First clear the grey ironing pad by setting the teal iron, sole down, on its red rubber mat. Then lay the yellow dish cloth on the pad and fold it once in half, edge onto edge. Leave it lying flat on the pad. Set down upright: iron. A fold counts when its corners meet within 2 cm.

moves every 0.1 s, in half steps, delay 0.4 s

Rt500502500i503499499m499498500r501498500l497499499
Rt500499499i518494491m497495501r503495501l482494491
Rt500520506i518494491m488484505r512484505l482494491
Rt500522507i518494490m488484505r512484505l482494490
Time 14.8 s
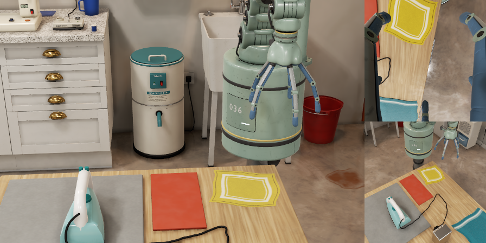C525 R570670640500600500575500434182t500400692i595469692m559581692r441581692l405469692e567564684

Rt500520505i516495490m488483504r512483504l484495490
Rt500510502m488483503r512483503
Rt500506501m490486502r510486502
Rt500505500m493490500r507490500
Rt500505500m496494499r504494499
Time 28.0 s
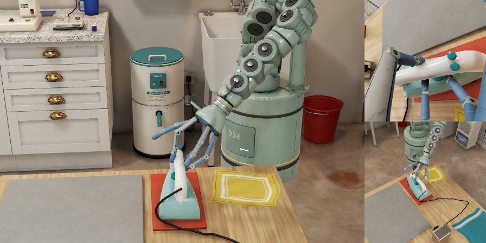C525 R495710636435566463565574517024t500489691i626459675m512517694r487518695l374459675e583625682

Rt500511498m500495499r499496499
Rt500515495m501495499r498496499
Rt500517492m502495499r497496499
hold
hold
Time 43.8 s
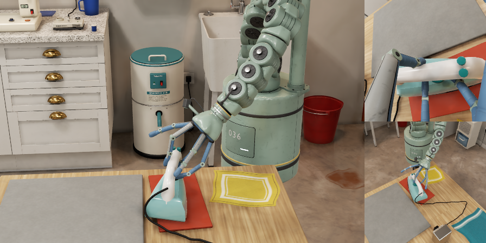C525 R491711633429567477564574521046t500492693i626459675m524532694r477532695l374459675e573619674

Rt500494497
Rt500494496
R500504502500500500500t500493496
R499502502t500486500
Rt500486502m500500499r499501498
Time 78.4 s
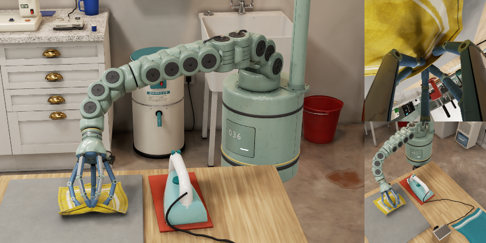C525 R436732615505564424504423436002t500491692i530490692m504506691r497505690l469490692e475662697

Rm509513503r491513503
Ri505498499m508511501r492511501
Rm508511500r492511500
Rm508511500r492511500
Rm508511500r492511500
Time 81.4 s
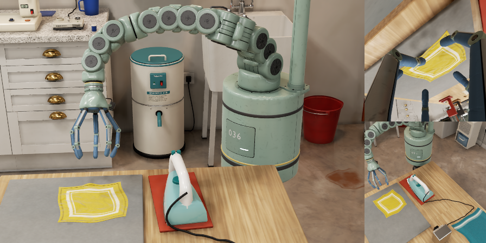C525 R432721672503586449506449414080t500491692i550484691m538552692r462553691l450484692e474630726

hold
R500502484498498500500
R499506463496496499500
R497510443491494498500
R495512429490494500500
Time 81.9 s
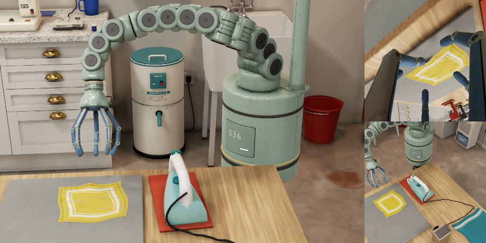C525 R432722676503587450506450414080t500491692i550484691m538552692r462553691l450484692e474631727

R494516421490494500500
R493514417487494499500
R495522427487494499500
R494526440490496500500
R497530464
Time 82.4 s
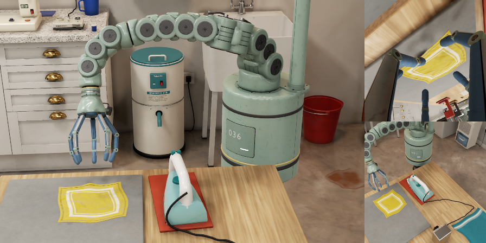C525 R432725662507584445509445417080t500491692i550484691m538552692r462553691l450484692e472640717

R499534486496500501500
R499530496
R498526500
R500518500
hold
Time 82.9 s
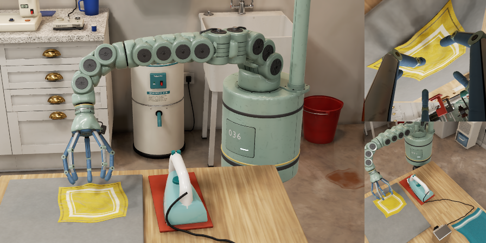C525 R431731646510579440512439421080t500491692i550484691m538552692r462553691l450484692e469653710

hold
hold
hold
hold
R500502500
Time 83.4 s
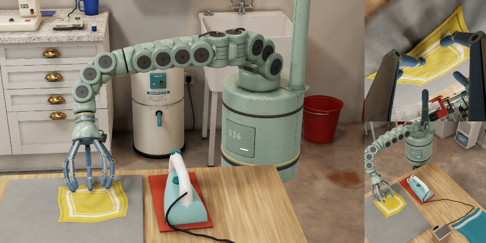C525 R431736646510579439512438422080t500491692i550484691m538552692r462553691l450484692e469656710

hold
R500504508l499500499
R499504521500502500500
R498502533500504500500l497499499
R499502539502506500500l496499500
R499502539l499500501
R499502539500504500500
R497502540500506500500l501500501
R500502541l500500501
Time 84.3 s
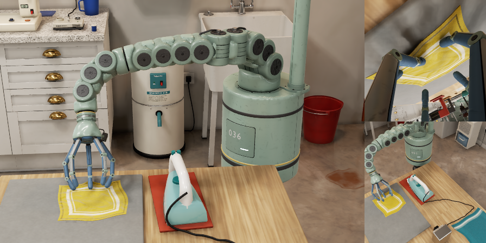C525 R430736650508579439510438422080t500491692i549484691m538552692r462553691l449483691e470653713

R499502537502504500500
R498502533502504500500l498499501
R500502525l496499500
R501502512l495498499
Rl494498499
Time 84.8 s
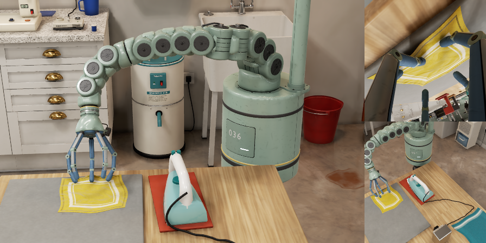C525 R430736661505579438507438422080t500491692i549484691m538552692r462553691l451484692e470649720

Rl494498499
Rl496499499
R500500500l498499500
R500490500l500500501
R500476502500502500500l502501501
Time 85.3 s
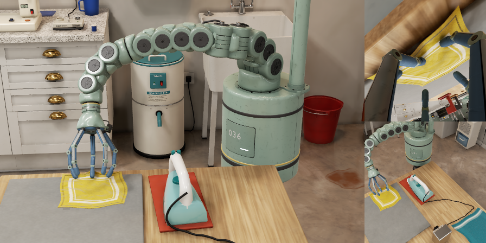C525 R429736665504579439506439421080t500491692i549484691m538552692r462553691l447483691e470648723

R500468516502502500500
R500468533l502501500
R497476546504500499500
R497486554506500499500
R496494550506500499500
R497496538504500499500
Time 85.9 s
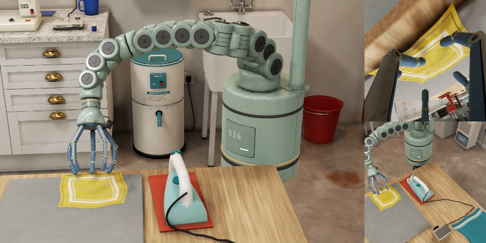C525 R429731668504580440505439421080t500491692i550484691m538552692r462553691l448483691e471643725

R498498517
R499498504
R500500500
hold
Rt500493500i505498500m504506500r496505500l496499500
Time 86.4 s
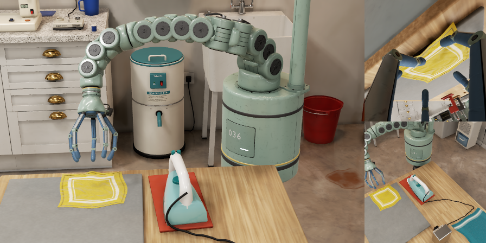C525 R429728680504582442505442418080t500491692i550484691m538552692r462553691l449483691e471640731

hold
hold
hold
hold
hold
hold
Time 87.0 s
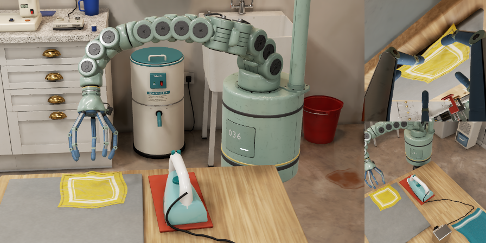C525 R429728680504582443505442418093t500485692i555482691m542558692r458558691l445482691e471640731

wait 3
R500514500
R500528500
R498536499
R498538499
R499534494500500502500
R499526488
R500514482
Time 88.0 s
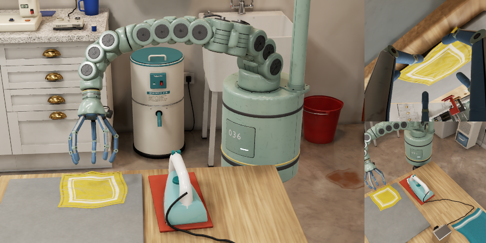C525 R429733680505582443505442418093t500484692i555482691m542558692r458558691l445482691e470644730

R499506480
R501502477
R503500477
R504494481
R503488485
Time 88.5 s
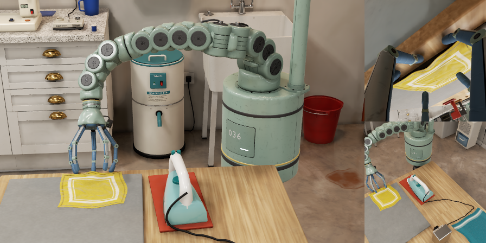C525 R428739676504582443505443418093t500484692i555482691m542558692r458558691l445482691e470648727

R501486487498500499500
R501484487496500499500
R500486484494500499500
R502490483492500500500
R500496490
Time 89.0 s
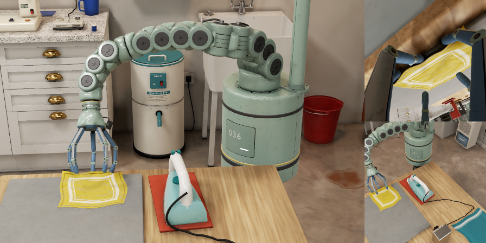C525 R429737671504582442505442418093t500484692i555482691m542558692r458558691l445482691e470647725

hold
hold
hold
Rt500505499m497496500r502497500
Rt500507499m488484500r512484500
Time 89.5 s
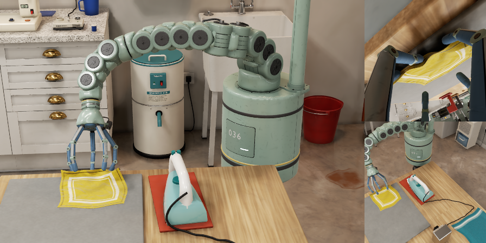C525 R429734668504579439505439421093t500484692i555482691m542558692r458558691l445482691e470647725

Rt500506500m491488502r509488502
Rm491488501r508488501
Rm492489501r508490501
Rm492488500r508489500
Rm492489500r508489500
Rm492489500r508490500
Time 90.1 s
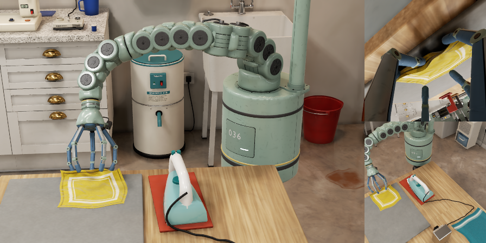C525 R429734668504579439505439421065t500491692i555482691m532544693r468544693l445482691e470647725

Rm492490500r507490500
Rm492490499r507490500
Rm492489498r508490499
Rm492489498r508489498
Rm492490498r508489498
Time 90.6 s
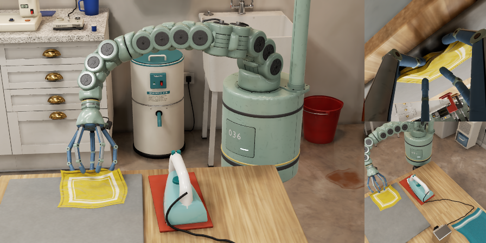C525 R429734668504579439505439421035t500491692i555482691m518525693r481526693l445482691e470647725

Rm493490498r508489498
Rm493490497r508490497
Rm494492498r506491497
hold
hold
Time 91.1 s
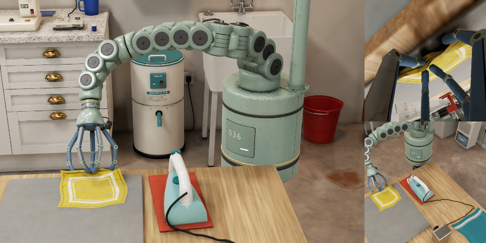C525 R429735668504579439505439421007t500491692i555482691m506508690r493509691l445482691e470647725

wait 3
R502486493502498500500
R503472485504498501500
R504464474506498501500
R504462466508498500500
R504470456506498501500
R506478447
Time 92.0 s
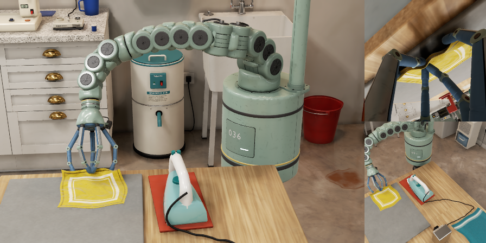C525 R429733667505580440505439421002t500491692i555482691m503505690r496506690l445482691e471644723

R504486448500498500500
R506492447498496500500
R506502449496496501500
R507508451494498499500
R506514455494498499500
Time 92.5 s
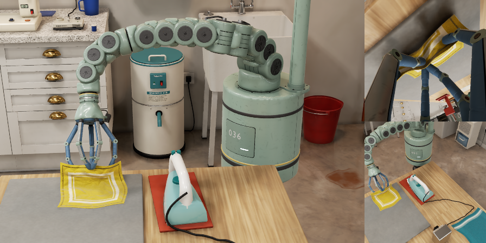C525 R431725656506582444507443418002t500491692i555482691m503505690r496506690l445482691e472640714

R505518462494498499500
R503518470492498500500
R503518477492500500500
R504520481494500499500
R502520483494500499500
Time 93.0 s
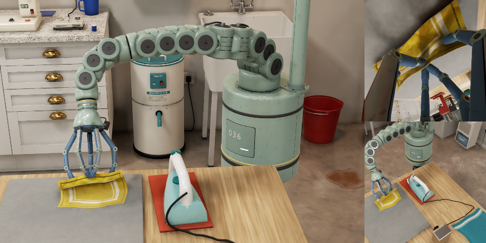C525 R432726643508580441509441420002t500491692i555482691m503505690r496506690l445482691e472647707

R500514490
hold
hold
hold
hold
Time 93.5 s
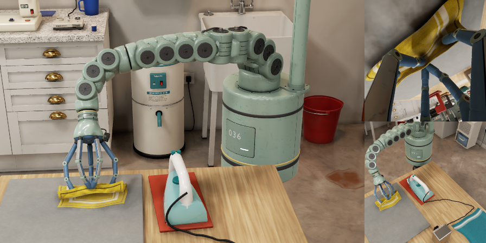C525 R433731637509577436509436424002t500491692i555482691m503505690r496506690l445482691e471653705

hold
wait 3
R500498502500502500500
R500496502500506500500
R501492504500510500500
R499492506502514500500
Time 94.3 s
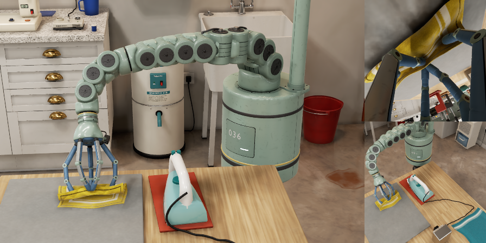C525 R433731636508576436509436424002t500491692i555482691m503505690r496506690l445482691e471652705

R501492506502516500500
R502500501500512500500
R504512501500510500500
R500510500
R500502500
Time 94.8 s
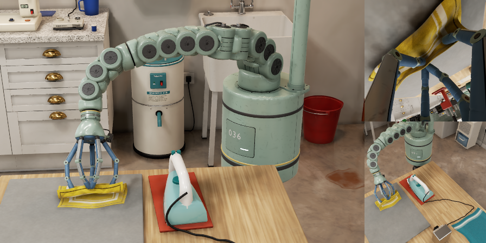C525 R433730638502577436501436423002t500491692i555482691m503505690r496506690l445482691e474645707

hold
hold
hold
hold
hold
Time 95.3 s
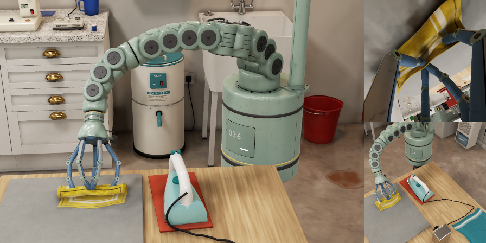C525 R433731638499577436498436423002t500491692i555482691m503505690r496506690l445482691e475645707

hold
Rm506508501r495507501
Rm505506499r495507499
Rm508511502r492511502
Rm509512503r491512503
Rm509513503r490513503
Rm508512501r492512501
Rm508511501r492511501
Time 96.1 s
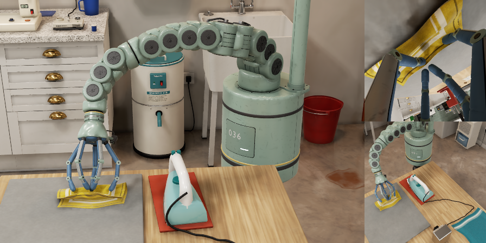C525 R433731638499577436498436423015t500491692i555482691m509512690r490514691l445482691e475645707

Rm508511500r492511500
Rm508511500r492511500
Rm508511499r492511499
Rm508511499r492511499
Rm508511498r492511498
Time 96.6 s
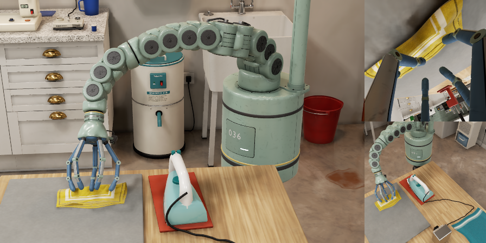C525 R433731638499577436498436423047t500491692i555482691m523532694r476533694l445482691e475645707

R500498500m507510498r494508498
R501486496
R501472496m502503500
R500460502500498500500
R497452515502496500500
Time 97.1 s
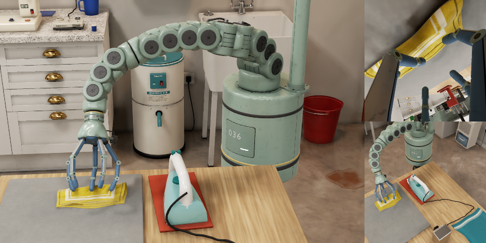C525 R433731638499577436498436423076t500491692i555482691m536550692r463551692l445482691e475645707

R497450540504494499500
R496452561504492499500
R493462574506490501500
R493478576512490499500
R494500569516494498500
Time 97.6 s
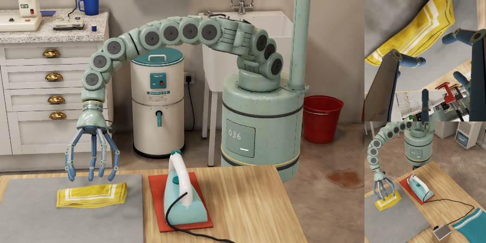C525 R433720641500578437500437422080t500491692i555482691m538553692r462552691l445482691e475636710

R493516557516496500500
R497522540515498501500
R500518525512500499500
R499510513508500500500
hold
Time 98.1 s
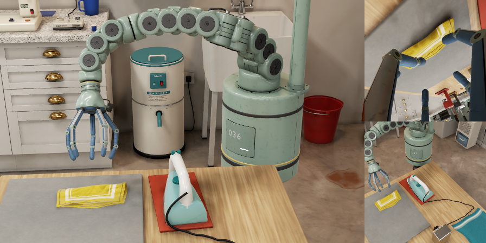C525 R431717660504584445505445417080t500491692i555482691m538553692r462552691l445482691e474630719

hold
hold
Rt500491499i516495500l484495500
Ri515495500
Rt500489500i513496500l486495500
Rt500489501i509497500l490497500
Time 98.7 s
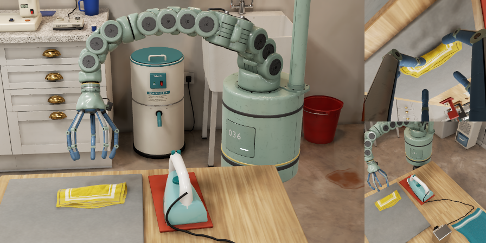C525 R431720664504587450505450413080t500491692i555482691m538553692r462552691l445482691e473630719

Ri508497500l492497500
Ri507498500l492497500
Ri507498500l493498500
Ri506498500l493498500
Ri506498500
